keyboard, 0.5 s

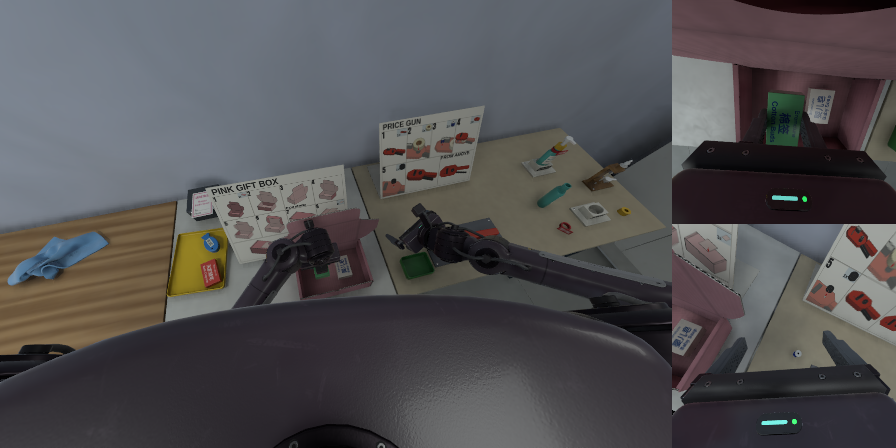R 212 621 332, -24 73 64, 75 -28 60, 110. L -52 681 226, -4 99 13, 97 0 25, 44. Base. Camera 797, 0 88 47, 100 0 0

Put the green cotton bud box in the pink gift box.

L> a5 f49 w2 x10
